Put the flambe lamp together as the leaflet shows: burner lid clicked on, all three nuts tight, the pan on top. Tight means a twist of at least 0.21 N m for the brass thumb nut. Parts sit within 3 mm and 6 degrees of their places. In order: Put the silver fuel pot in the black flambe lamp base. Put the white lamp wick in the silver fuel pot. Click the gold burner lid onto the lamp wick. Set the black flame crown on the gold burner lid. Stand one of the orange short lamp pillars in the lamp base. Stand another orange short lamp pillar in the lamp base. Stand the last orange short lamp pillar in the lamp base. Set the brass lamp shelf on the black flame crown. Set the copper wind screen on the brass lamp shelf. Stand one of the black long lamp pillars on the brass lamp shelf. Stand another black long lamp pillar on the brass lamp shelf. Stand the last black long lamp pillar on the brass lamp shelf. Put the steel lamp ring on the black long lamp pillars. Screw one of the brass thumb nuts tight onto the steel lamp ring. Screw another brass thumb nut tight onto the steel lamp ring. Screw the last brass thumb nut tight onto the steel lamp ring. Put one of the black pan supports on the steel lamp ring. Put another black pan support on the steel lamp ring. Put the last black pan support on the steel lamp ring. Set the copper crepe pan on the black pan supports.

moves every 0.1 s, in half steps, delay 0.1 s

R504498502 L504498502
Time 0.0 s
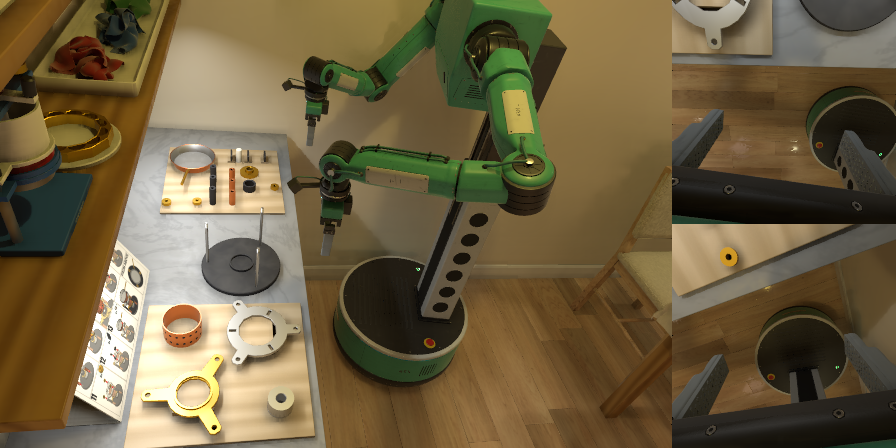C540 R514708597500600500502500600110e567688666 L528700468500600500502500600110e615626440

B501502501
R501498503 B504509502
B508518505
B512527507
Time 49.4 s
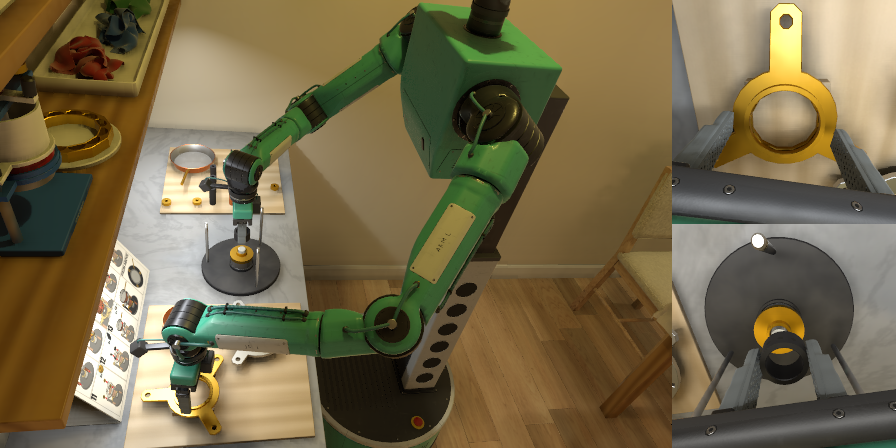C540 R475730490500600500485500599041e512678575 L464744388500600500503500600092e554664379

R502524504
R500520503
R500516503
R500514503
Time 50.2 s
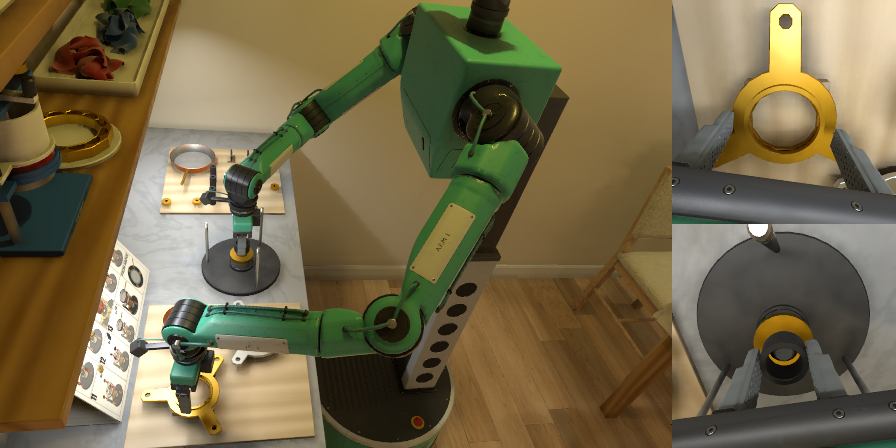C540 R475737490500600500485500599041e514680575 L464744388500600500503500600092e554664379

hold
R502498504
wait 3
R502500501
R503500500
R503502500
R502504501
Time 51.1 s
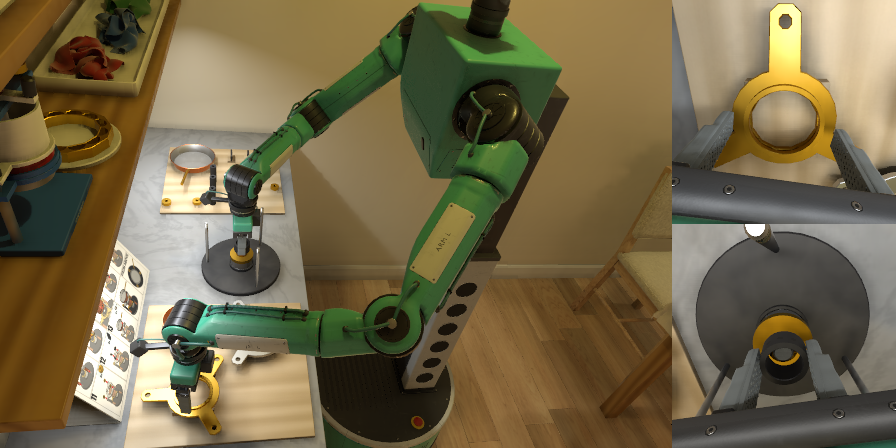C540 R475737490500600500485500599041e514680575 L464744388500600500503500600092e554664379

R502506501
R503506502
R503508502
R502508501
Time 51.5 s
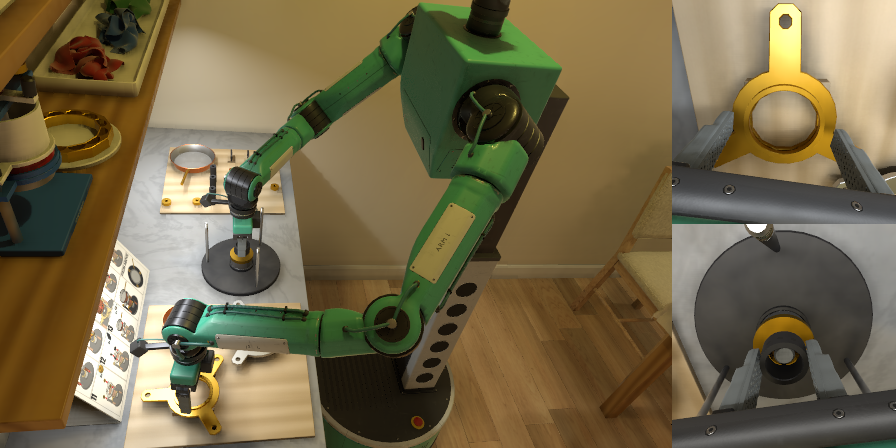C540 R475739490500600500485500599041e514680575 L464744388500600500503500600092e554664379

R502504501
R502502501
R503502502
hold
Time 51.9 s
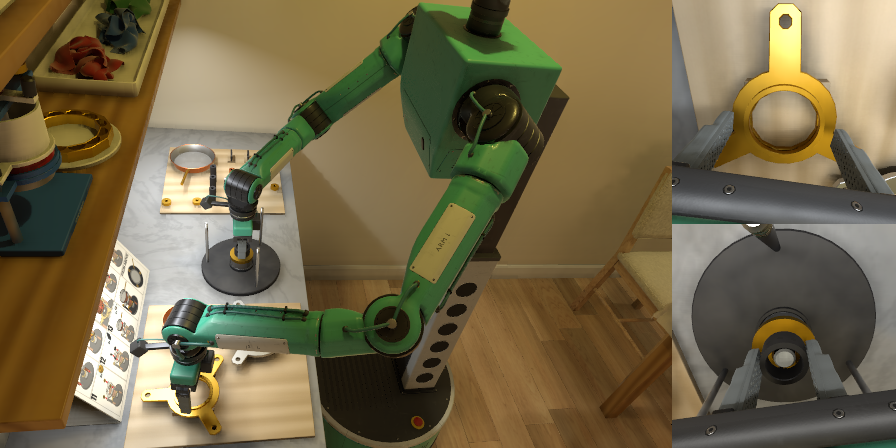C540 R475740489500600500485500599041e515681574 L464744388500600500503500600092e554664379

hold
R500500503500500500515
hold
hold
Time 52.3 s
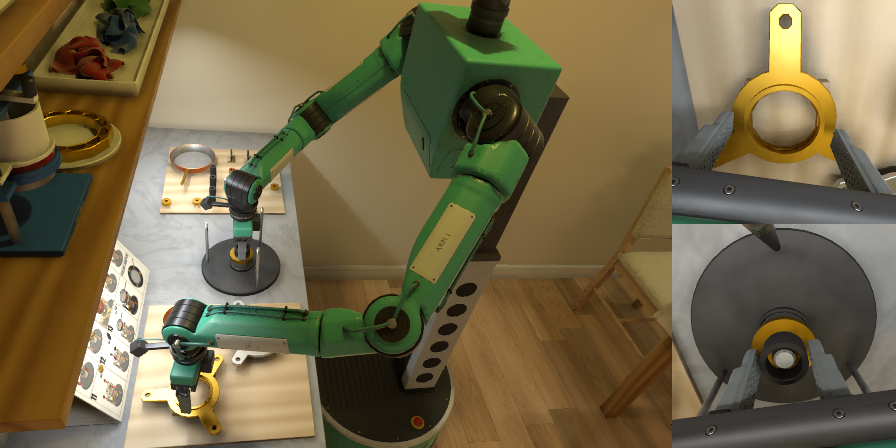C540 R475741490500600500485500599056e515681574 L464744388500600500503500600092e554664379

hold
R502496501
R503490502
R503482502
R502470501
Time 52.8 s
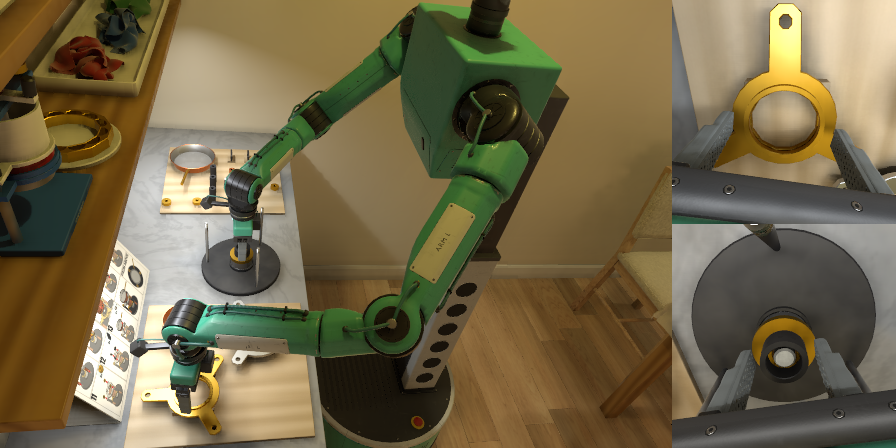C540 R475739490500600500485500599056e515681574 L464744388500600500503500600092e554664379

R500456503e485484504
R496442515
R490438530
R481456556
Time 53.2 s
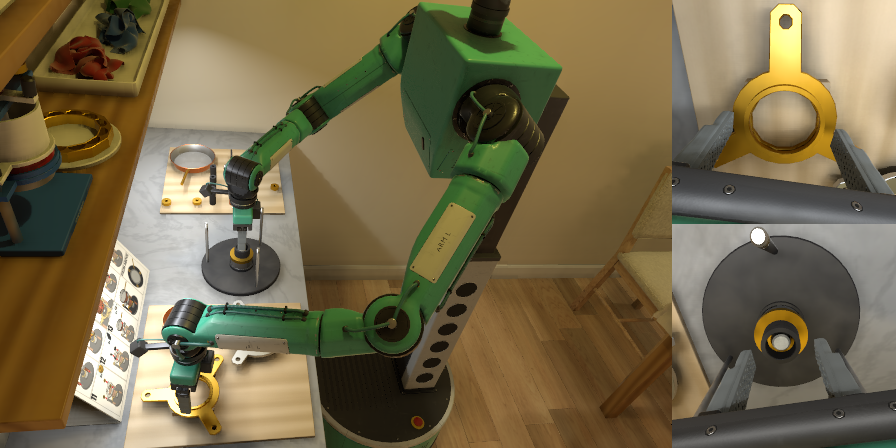C540 R473726494500600500484500599056e511677578 L464744388500600500503500600092e554664379

R473480577500500500496
R470494587
R469496592500500500496
R472496591
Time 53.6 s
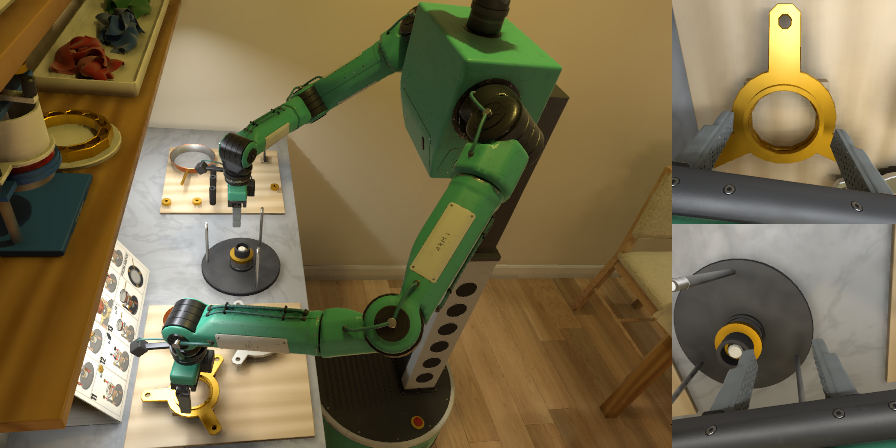C540 R467725510499600500485500599048e512675592 L464743388500600500503500600092e554664379

R475498591500500500496e504480565
R475500591
R477502592500500500496
R481502593
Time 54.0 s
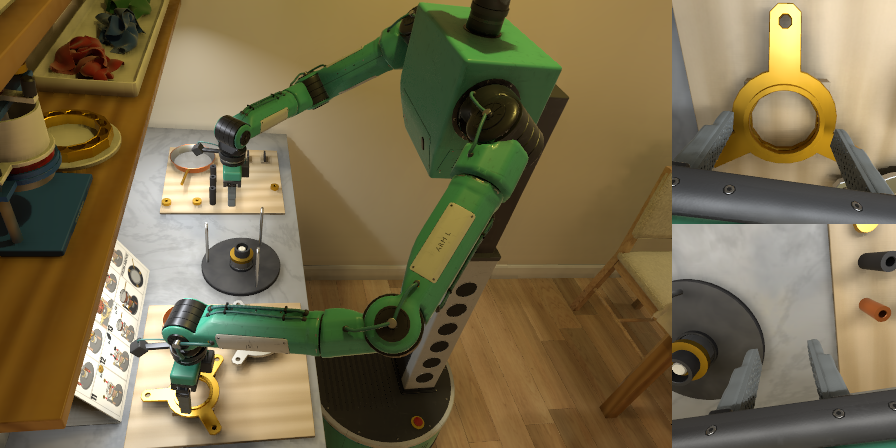C540 R461725530500600500484500599040e515671607 L464744388500600500503500600092e554664379

R487502592500502500496
R491510590
R494518585
R497534565
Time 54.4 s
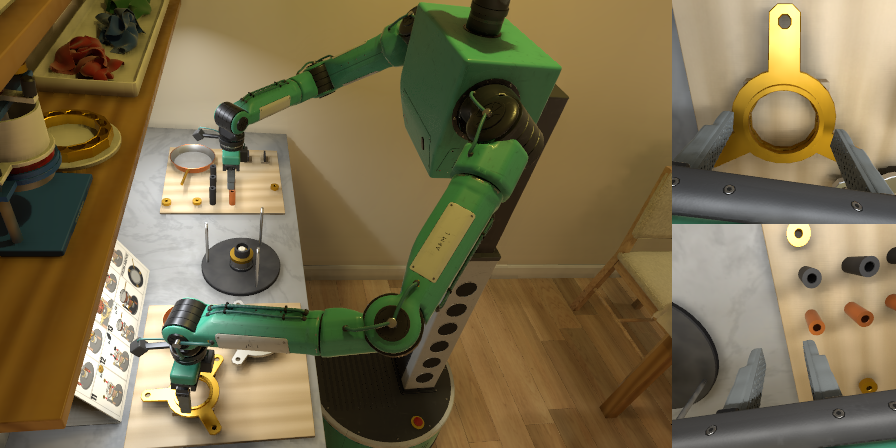C540 R459728549500600500485500599036e520667620 L464743388500600500503500600092e554664379

R499550542
R500550520
R502540507
R504532501e497506490
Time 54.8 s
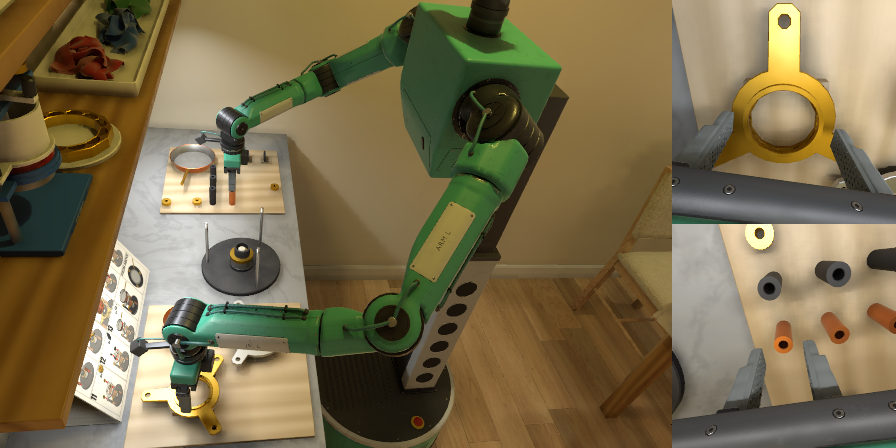C540 R458738555500600500485500599036e523669621 L464743388500600500503500600092e554664379

R504528501
R503522500
R500516500
hold
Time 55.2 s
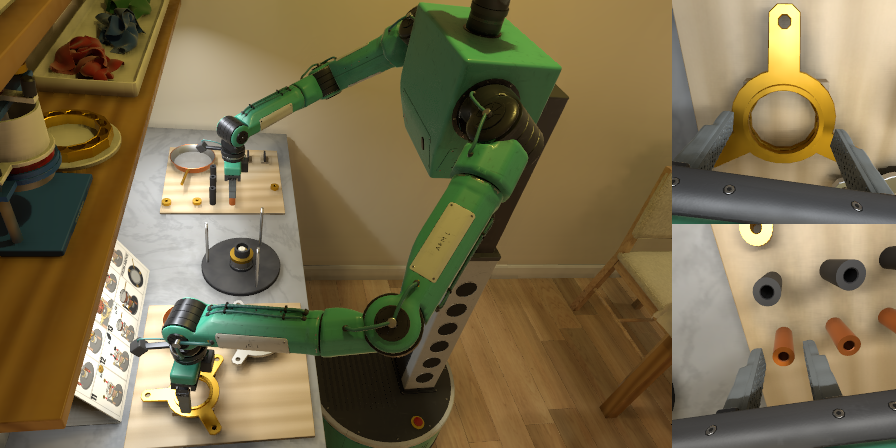C540 R458744555500600500485500599036e523670620 L464743388500600500503500600092e554664379

R502500501
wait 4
R501498498
hold
hold
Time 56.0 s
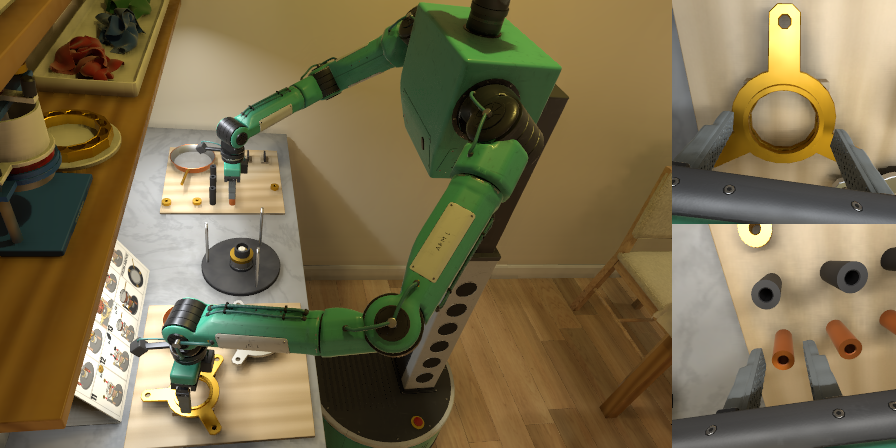C540 R458744555500600500485500599036e523670620 L464743388500600500503500600092e554664379

hold
R502498501500500500495
hold
R503498500500500500495
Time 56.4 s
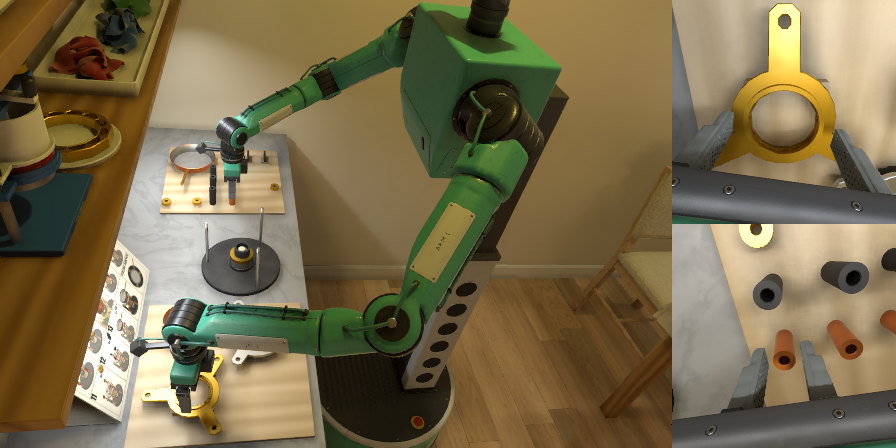C540 R458744555500600500485500599031e523670620 L464743388500600500503500600092e554664379

hold
R502498501500498500495
hold
R502500501500500500495
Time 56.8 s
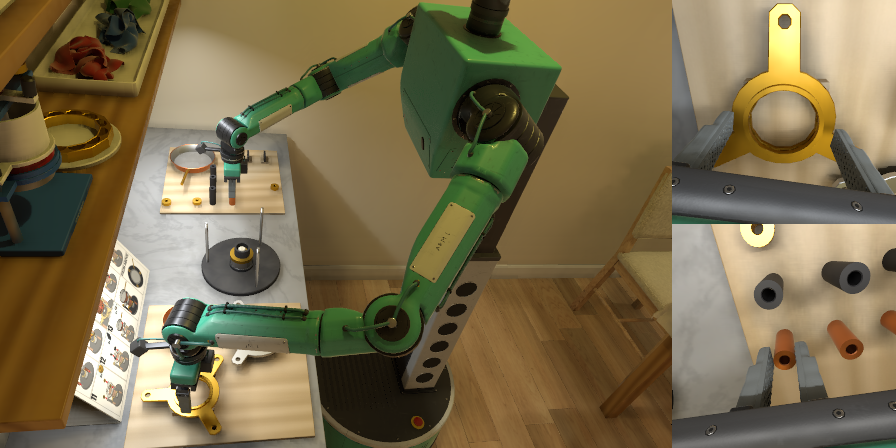C540 R458744555500600500484500599020e523670620 L464743388500600500503500600092e554664379

hold
R503500500500500500495
hold
R503500500500500500495
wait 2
R504494501
R504486501
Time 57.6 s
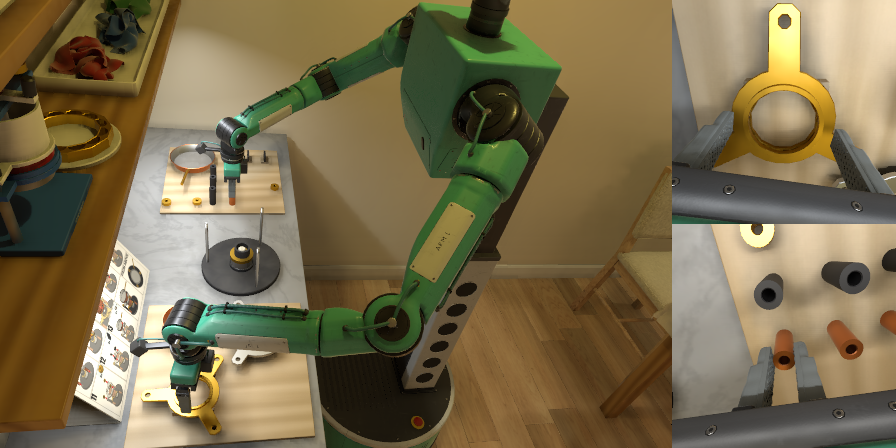C540 R458744555500600500485500599019e523670620 L464743388500600500503500600092e554664379

R502470501
R503456500
R503440500
R501430498
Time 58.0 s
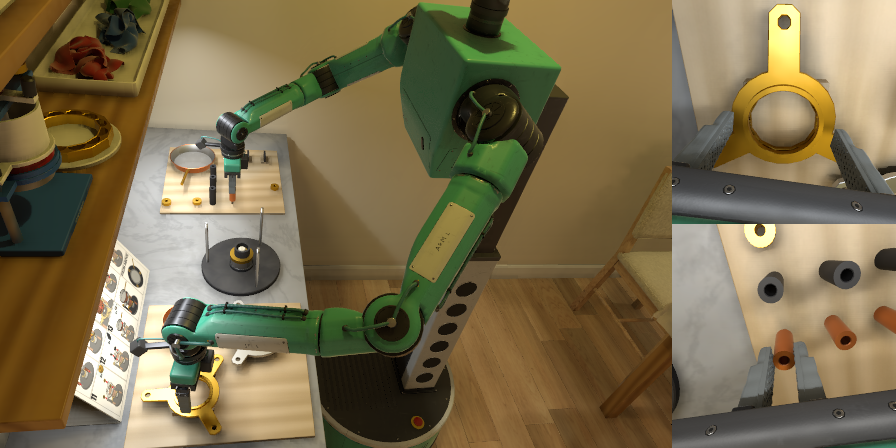C540 R459735555500600500485500599019e523668622 L464743388500600500503500600092e554664379

R502420501
R502412501
R504410495
R507416483
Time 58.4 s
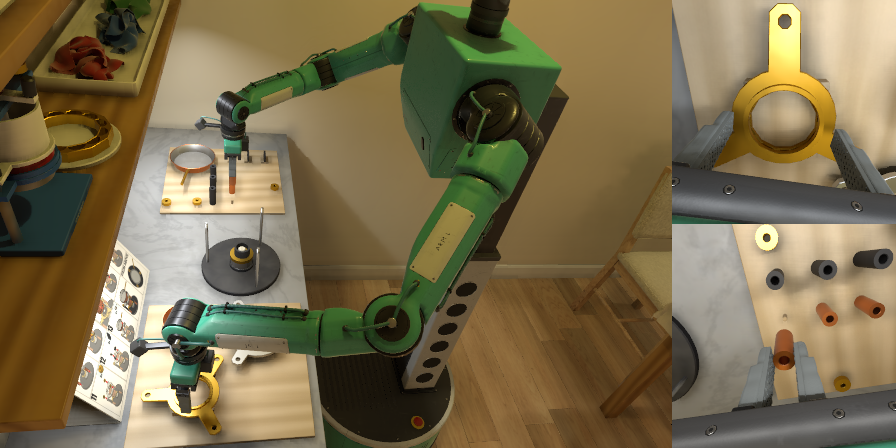C540 R458719554500600500485500599019e520663625 L464743388500600500503500600092e554664379

R513422465e471482486
R519432447
R524450433
R528468421
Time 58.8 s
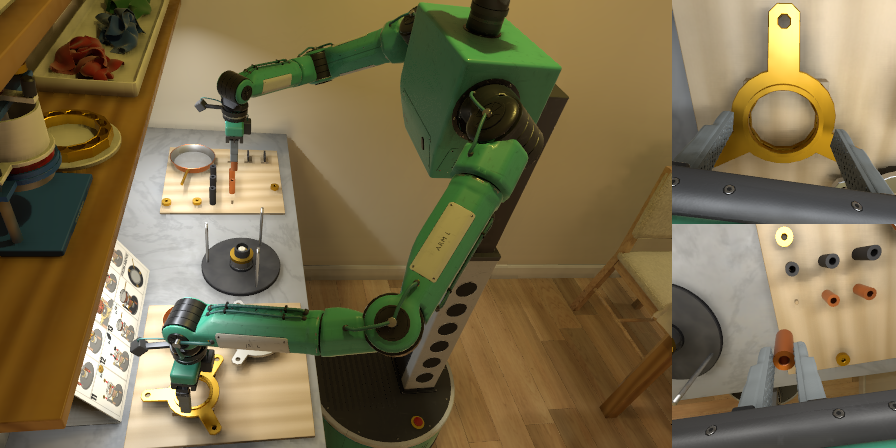C540 R461703545500600500485500599019e514661620 L464743388500600500503500600092e554665379

R531484418
R532492417
R532498417e471504441
R531500418e466490445
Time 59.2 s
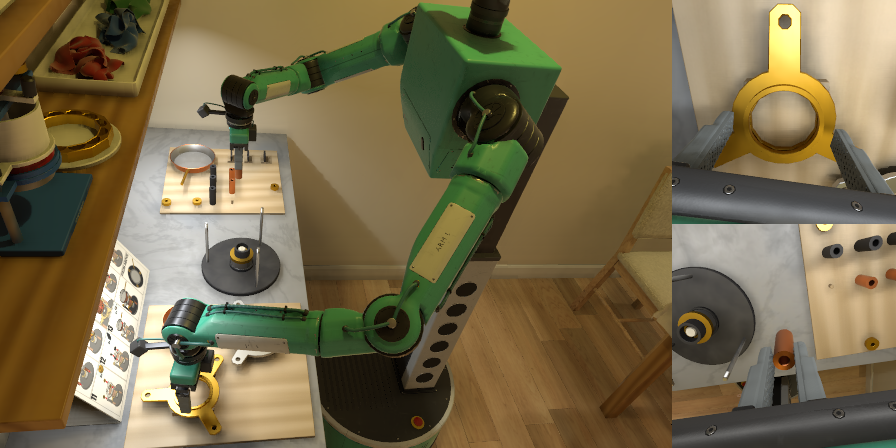C540 R468700527500600500485500599019e508664607 L464743388500600500503500600092e554664379

R528498419
R529498417e476506432
R530498415e469490435
R532498417
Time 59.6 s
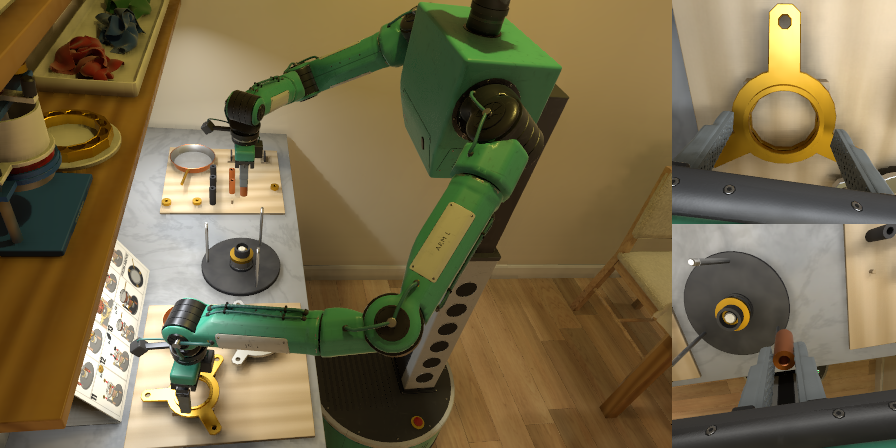C540 R474700506500600500485500599019e502663593 L464744388500600500503500600092e554664379

R532498417e482500427
R533498418
R532496419
R531498421
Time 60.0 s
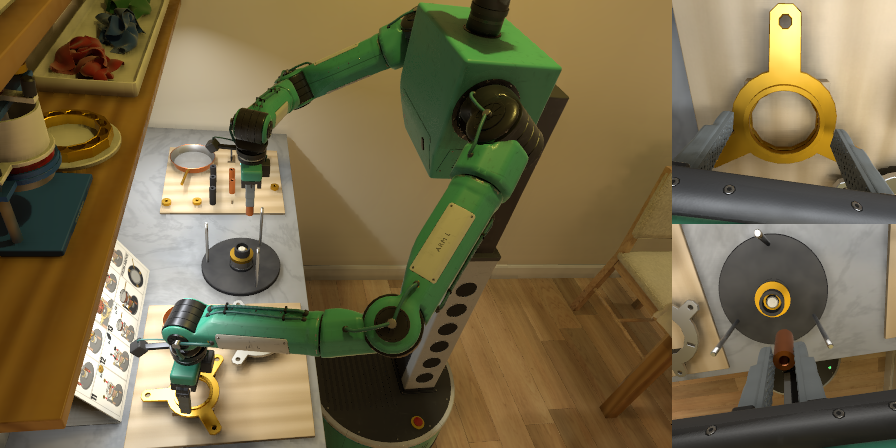C540 R480700490500600500485500599019e499664577 L464744388500600500503500600092e554664379

R526498427
R524498438
R520504453
R515510466
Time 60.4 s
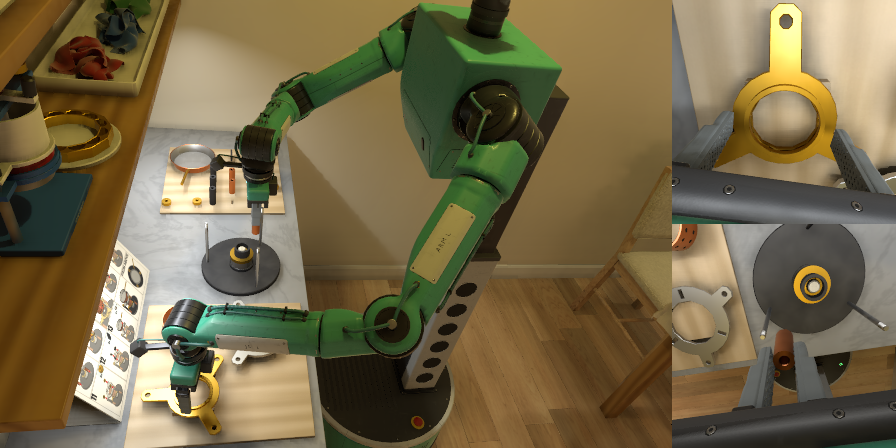C540 R485701474500600500485500599019e500665563 L464744388500600500503500600092e554664379

R511516481
R509518492
R504516498
R502512501
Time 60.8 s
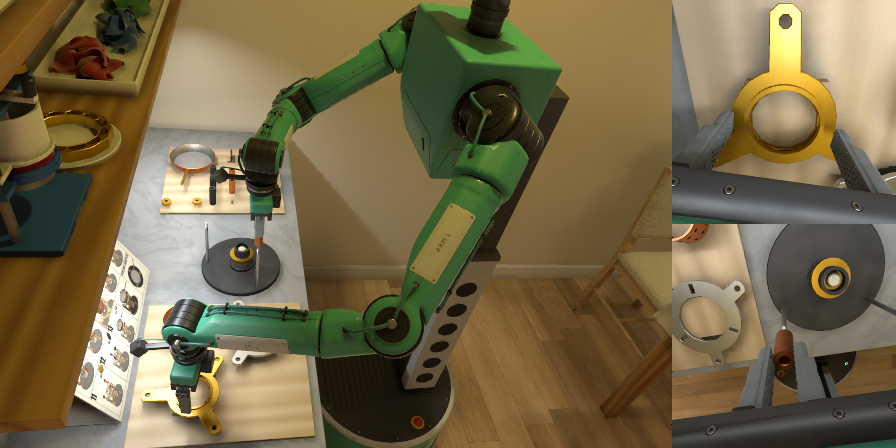C540 R487704470500600500485500599019e501666561 L464743388500600500503500600092e554664379

hold
hold
hold
hold
hold
